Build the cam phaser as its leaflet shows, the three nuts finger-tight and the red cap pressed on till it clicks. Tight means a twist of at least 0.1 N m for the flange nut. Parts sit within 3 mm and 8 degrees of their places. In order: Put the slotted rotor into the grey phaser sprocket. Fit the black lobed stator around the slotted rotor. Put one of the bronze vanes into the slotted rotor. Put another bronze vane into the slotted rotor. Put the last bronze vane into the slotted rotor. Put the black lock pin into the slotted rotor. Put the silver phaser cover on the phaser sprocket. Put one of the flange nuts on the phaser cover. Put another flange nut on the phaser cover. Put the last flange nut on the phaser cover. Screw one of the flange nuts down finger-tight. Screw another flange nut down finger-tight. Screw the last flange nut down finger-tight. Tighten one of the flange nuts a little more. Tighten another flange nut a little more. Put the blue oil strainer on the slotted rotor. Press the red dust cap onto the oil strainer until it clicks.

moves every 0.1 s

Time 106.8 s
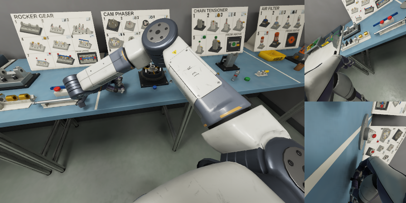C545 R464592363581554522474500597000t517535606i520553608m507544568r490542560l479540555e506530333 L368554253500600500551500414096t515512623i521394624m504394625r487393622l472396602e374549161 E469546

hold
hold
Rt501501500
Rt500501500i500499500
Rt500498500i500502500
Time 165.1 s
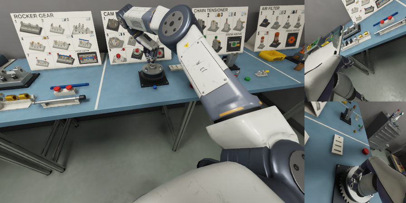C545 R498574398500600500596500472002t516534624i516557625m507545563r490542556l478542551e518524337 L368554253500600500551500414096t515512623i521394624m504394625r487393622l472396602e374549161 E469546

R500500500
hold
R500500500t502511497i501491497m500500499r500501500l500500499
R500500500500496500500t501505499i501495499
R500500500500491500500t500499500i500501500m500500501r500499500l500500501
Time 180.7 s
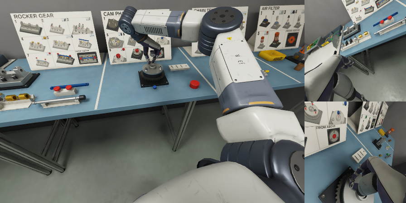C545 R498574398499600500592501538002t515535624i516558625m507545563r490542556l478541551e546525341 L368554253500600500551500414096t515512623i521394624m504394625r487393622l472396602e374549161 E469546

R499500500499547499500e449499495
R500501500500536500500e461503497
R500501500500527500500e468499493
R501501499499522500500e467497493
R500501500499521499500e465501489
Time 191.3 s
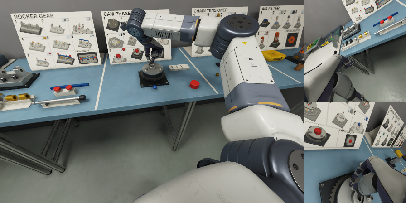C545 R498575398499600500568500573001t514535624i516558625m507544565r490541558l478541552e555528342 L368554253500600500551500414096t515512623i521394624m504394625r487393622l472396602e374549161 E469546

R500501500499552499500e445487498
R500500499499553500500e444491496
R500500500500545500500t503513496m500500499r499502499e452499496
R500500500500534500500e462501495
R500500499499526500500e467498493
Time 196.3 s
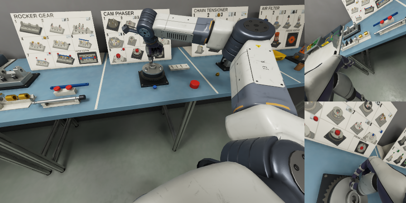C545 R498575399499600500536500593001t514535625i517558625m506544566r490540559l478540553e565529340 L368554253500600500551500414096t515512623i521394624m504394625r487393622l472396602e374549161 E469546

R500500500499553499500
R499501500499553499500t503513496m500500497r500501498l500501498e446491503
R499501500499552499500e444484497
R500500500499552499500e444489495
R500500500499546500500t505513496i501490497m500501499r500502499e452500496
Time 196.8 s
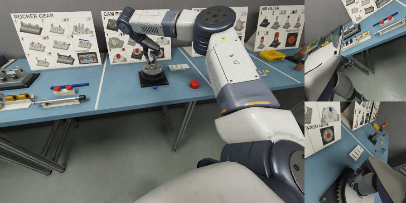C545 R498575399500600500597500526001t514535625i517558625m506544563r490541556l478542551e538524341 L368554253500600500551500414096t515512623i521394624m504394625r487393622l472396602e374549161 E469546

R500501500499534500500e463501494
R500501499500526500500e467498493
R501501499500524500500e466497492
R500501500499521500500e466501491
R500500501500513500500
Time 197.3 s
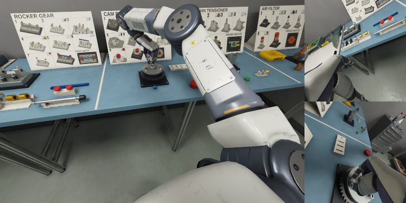C545 R498575398500600500597500476002t515535625i516558625m506545562r490543556l478542551e520524337 L368554253500600500551500414096t515512623i521394624m504394625r487393622l472396602e374549161 E469546

hold
hold
hold
R500501500499494501500t502509497i501493497
R501501500499486501500t500503499i500498499
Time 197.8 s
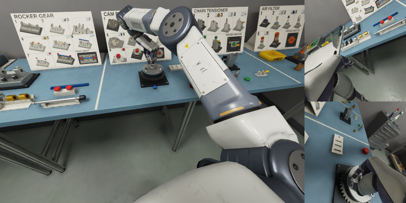C545 R498575398500600500597500474002t516535625i516558625m506545562r490543556l478542551e519524337 L368554253500600500551500414096t515512623i521394624m504394625r487393622l472396602e374549161 E469546

R502501500499472500500t500498500i500501500e531484502
R501500501500458500500t500497500i500503500e545481502
R500500501500448501500t499496500i500505500
R500501500500445501500e556485499
R499501499500444500500i500502500e560500502
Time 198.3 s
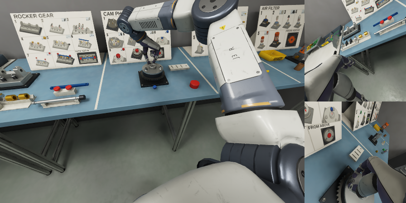C545 R498575399500600499589500546009t516530625i516562625m506545562r490543556l478542551e541514337 L368554253500600500551500414096t515512623i521394624m504394625r487393622l472396602e374549161 E469546

R499500500500443500500
R499500501500444501500t499499500
R500500500500444501500
R500500499500444501500e553515492
R500500500500444501500i499500500m500499503r500498502l500499502
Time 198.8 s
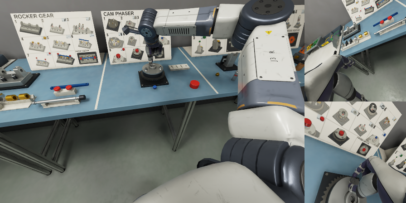C545 R498575399501600499509501600008t516531624i516563625m506545562r490543556l478542551e569519335 L368554253500600500551500414096t515512623i521394624m504394625r487393622l472396602e374549161 E469546

R500500500500447501500t499499500m500499504r500499504l500499503
R501500500501451501500m500500502r500498502l501499502e527519496
R501500500501453501500t499498500m500500502r500500502l500500501
R500500500500454501500t499497500
R499501501500454501500t499499500m500500502r500500502l500500502e501530508
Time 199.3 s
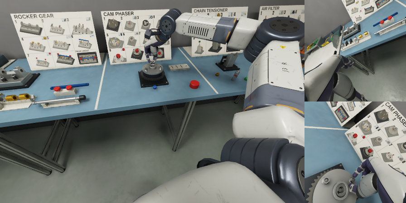C545 R498575398501600500428501570009t515530624i515563625m507544566r490541559l478541553e582529334 L368554253500600500551500414096t515512623i521394624m504394625r487393622l472396602e374549161 E469546

R499500502500453501500t500501500m500500502r500498503l501498503e491536513
R501501501500451500500m500500502r500498503l501499503e480535516
R500500500500463501500m500500502r500499503l501499504
Rm500500502
R500500499500496500500m500500502r500500502l500500502
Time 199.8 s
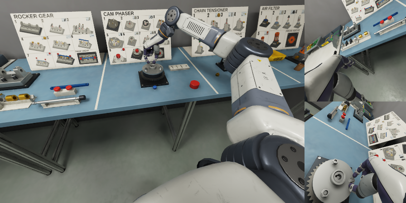C545 R497575399500600500401500511008t515530624i515563625m507544568r490540564l479539558e575542339 L368554253500600500551500414096t515512623i521394624m504394625r487393622l472396602e374549161 E469546

Rm500500502r500500502l500500501
Rm500500502
R500500501m500500502
Rm499500502
Rt500504500i500496500m499500504
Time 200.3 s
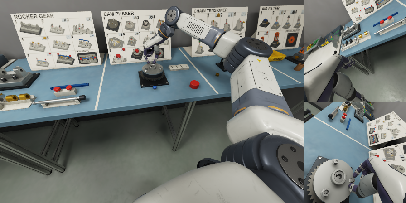C545 R498575399500600500401500511008t515531624i515563625m506544572r491540565l479539559e575542340 L368554253500600500551500414096t515512623i521394624m504394625r487393622l472396602e374549161 E469546

R500500500500501500500
R500500500500503500500t500504500i500496500m500500502
R500500500500506500500t500504500i501496500
R500500500500511500500t500501500i500499500
R500500500500519500500t501505498i501495498m500500499r500501500l500500499
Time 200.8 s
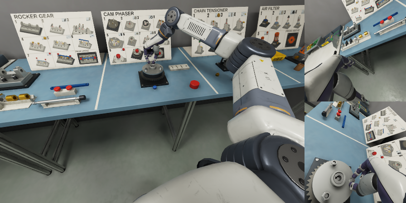C545 R497575399500600500403500523003t515534625i516559626m506544574r491540565l479539559e577542339 L368554253500600500551500414096t515512623i521394624m504394625r487393622l472396602e374549161 E469546

R500500500500529500500t501509497i501491497m500500497r500500497l500500497
R500500500500539500500t501511496i501490496l501500497
R500500500500545500500m500500497r500500497
R500500500500548500500t502511497i502490497m500500497r500500497l501501498e502485496
R500500500500549500500m500500497l500500498
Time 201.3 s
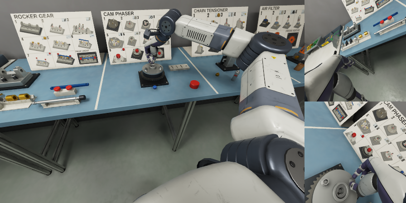C545 R498575399501600500444501583001t514535624i516558625m506544570r491540561l479540556e582537336 L368554253500600500551500414096t515512623i521394624m504394625r487393622l472396602e374549161 E469546

R500500500500549500500m500500497r500500497l500500498
R500500500500550500500m500500497r499500497l500500498
R500500500500551500500e466486510
R500500500500552500500m500500497r500501498l500501498
R500500500500551499500
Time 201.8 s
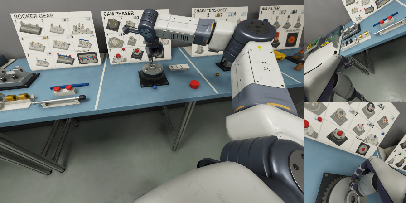C545 R498575399499600500531500595001t515535624i517558625m506544566r490540558l479540553e569531340 L368554253500600500551500414096t515512623i521394624m504394625r487393622l472396602e374549161 E469546

R500500500499552499500m500500497e450491509
R500500500499551499500t503511497m500500497r499501499l500501499
R500501499499551500500e449491503
R500501499499551500500e446483497
R499500499499550499500i501492497m500501500r500502499l500501499e446490495
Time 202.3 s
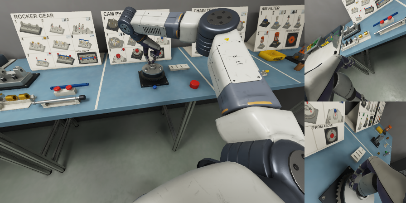C545 R498575398499600500591501542002t515534624i517557625m506544563r490541557l478541551e544525342 L368554253500600500551500414096t515512623i521394624m504394625r487393622l472396602e374549161 E469546

R499501500499546499500e449498494
R500502500499540500500e453498492
R500501499500532500500e457496490
R500501500500525500500e461500489
R500500500500514500500
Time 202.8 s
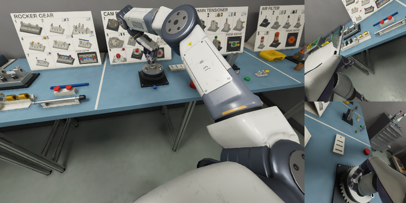C545 R498574398500600500596501473002t515535624i517558625m506545563r490543556l478542551e520524337 L368554253500600500551500414096t515512623i521394624m504394625r487393622l472396602e374549161 E469546

hold
Rt504511496
hold
R500500500t503508498i500493498
Rt500503499i500498499
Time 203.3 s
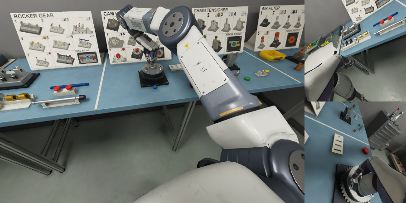C545 R498574398500600500596500472002t515534624i516558625m506545563r490543556l478542551e519524337 L368554253500600500551500414096t515512623i521394624m504394625r487393622l472396602e374549161 E469546

R500498500t499499500i500501500
R500495500t499497500i500503500
R501492499t500495500i500505500e499493497
Rt500494500i499507500m500498503r500500503l500498503
Ri499505500m500499503r500499504l500499503
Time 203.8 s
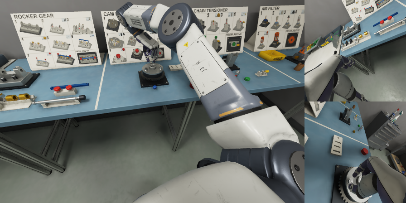C545 R498572398500600500596500472011t515528624i516565625m506544565r490543557l478541552e518523336 L368554253500600500551500414096t515512623i521394624m504394625r487393622l472396602e374549161 E469546

Rm500499507r500498507l501498506
Rm500500504l501499503
Rr500500503
R500499500m500500502r500500502l500500502
Rm500500502r500500502
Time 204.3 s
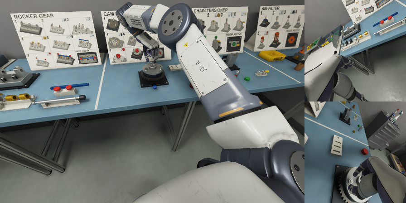C545 R498572398500600500596500472013t515527624i515566625m506543570r490541564l478540557e518523336 L368554253500600500551500414096t515512623i521394624m504394625r487393622l472396602e374549161 E469546

Rm500500502r500499503
R499500498m500500502l500500502
R496498489500501500500m500500502
R492495478m500500502
R488492469501502500500m500500502l501499501
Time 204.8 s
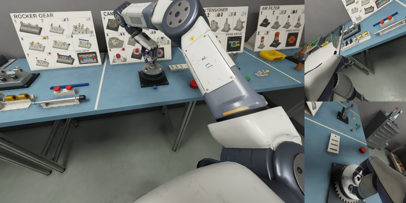C545 R496571393500600501596500471013t515527624i517565625m507543573r490540566l478540559e520519335 L368554253500600500551500414096t515512623i521394624m504394625r487393622l472396602e374549161 E469546

R485491463
R487496467500502500500
R491504477499502500500
R496512490499503500500
R499513498
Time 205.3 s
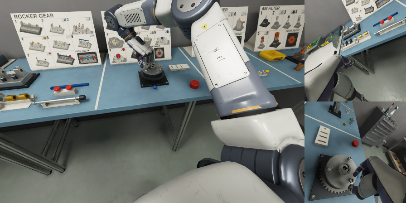C545 R491573380500600501595500468013t515527624i515566625m507543574r490540566l479539560e525511333 L368554253500600500551500414096t515512623i521394624m504394625r487393622l472396602e374549161 E469546

R500508500
hold
hold
hold
R500500500500507500500
R500500500500514500500
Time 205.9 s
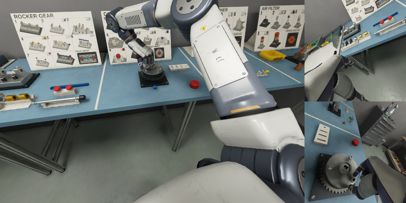C545 R491574381500600501593500464013t515527624i515566625m507543574r490540566l479539560e524513334 L368554253500600500551500414096t515512623i521394624m504394625r487393622l472396602e374549161 E469546

R500501500500517500500e492506501
R501501499500516500500e492501498
R501500499500512500500
hold
R500501500
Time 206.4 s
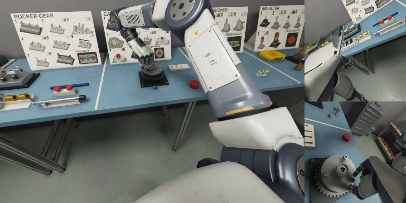C545 R491574380500600501583500444013t515527624i515566625m507543574r490540566l479539560e522515334 L368554253500600500551500414096t515512623i521394624m504394625r487393622l472396602e374549161 E469546

hold
hold
hold
R500500500500495500500t501502500i500499500
R501500501500488500500t501507499i500495499m500500499r500500498l500501498e507498501
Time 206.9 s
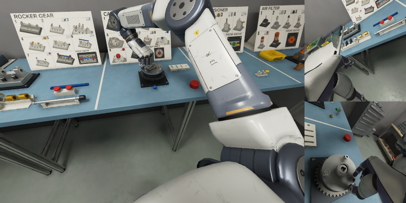C545 R491574380500600501585500448012t515528624i515566625m507543574r490540566l479539560e522514334 L368554253500600500551500414096t515512623i521394624m504394625r487393622l472396602e374549161 E469546

R501499501500478500500t501502500i500499500m500500501r500500499l500500499
R500499500500469500500t500505499i500496499m500500499r500500499l500500499
R500499500500458500500t499500500i500501500m500500501r500500501l500500501
R500500500500450500500t500504499i500496499m500500499r500500499l500500499e529483496
R501500500500446500500t501508498i501493498m500500497r500500497l500500498e540489500
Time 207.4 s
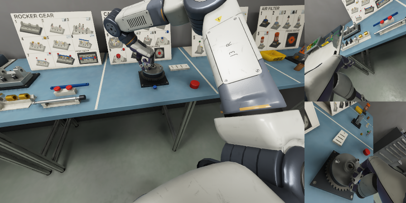C545 R491574381500600500599500516005t515533623i516562624m507543573r490540565l479539559e531508332 L368554253500600500551500414096t515512623i521394624m504394625r487393622l472396602e374549161 E469546

R501500500500445501500t501509498i501491498l501500497
R500500500500445500500m500500497r500500497e551503504
R500499500500445500500t500508498m500500497r500500497l501501498e555514507
R500499501500446500500t498506498m500500497l501501498
R500500501500446501500t497503499i501496499m500500497r500500497l500500498
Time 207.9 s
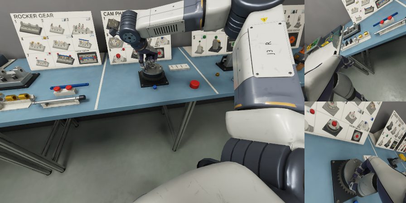C545 R491574380500600499540501592001t518535623i516559624m507543568r490540561l479540555e557510334 L368554253500600500551500414096t515512623i521394624m504394625r487393622l472396602e374549161 E469546

R501500500500446501500t496502500i500498500m500500497l500500498
R502499500500445500500t496500500i500500501m500501498r500501498l500501499
R502500500500446500500t497499500m500501500r499502500l500501500
R501501501500447501500t499498500i500501500m499500502r499501501l500500501e537524494
R500501501499451501500m499500503r500500503l500499502
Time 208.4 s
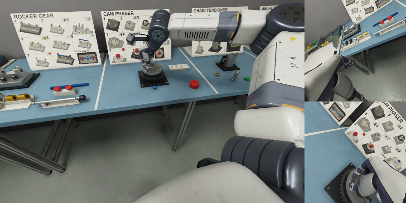C545 R491574380501600500447501585005t514533624i516561625m506544567r490541560l478540554e581522332 L368554253500600500551500414096t515512623i521394624m504394625r487393622l472396602e374549161 E469546

R500500501499454501500t501501500i500499499m500500504r500500503l500499503
R500501501499456501500t501498500i500502500m500500506r500499506l500499505
R500501501499455501500e501527508
R500501501499454501500r500499503
R500501501499451500500m500500502r500500501l501500501
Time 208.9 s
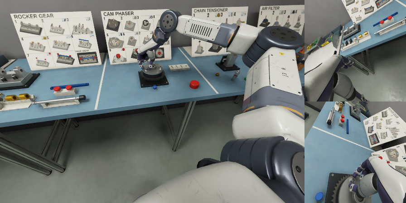C545 R491574381501600500402501519007t515531624i516563625m506544573r490540566l478539559e584533334 L368554253500600500551500414096t515512623i521394624m504394625r487393622l472396602e374549161 E469546

R499501500500449500500m500500501
R499501500500446500500
R500500500500445500500e454505517
R499500500499445500500
R499500499500446500500e443499512
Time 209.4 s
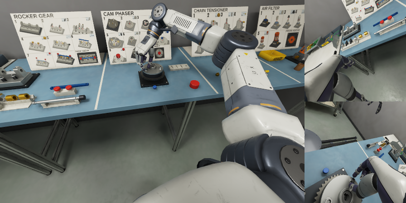C545 R491573381500600500429500430007t515531624i516563625m506543574r490540566l479539560e564538343 L368554253500600500551500414096t515512623i521394624m504394625r487393622l472396602e374549161 E469546

R499501499500457499500t500499501
R500500500500471499500
R501500500500479499500
R501500500500480499500e476494500
R500501500500480499500e477486497
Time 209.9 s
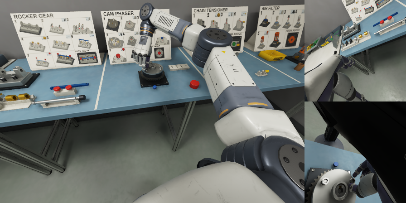C545 R491574380499600500471500404008t515530625i516563625m506543574r490540566l479539560e546537344 L368554253500600500551500414096t515512623i521394624m504394625r487393622l472396602e374549161 E469546

R499500500500484499500e480479494
R500499500500491499500
hold
hold
hold
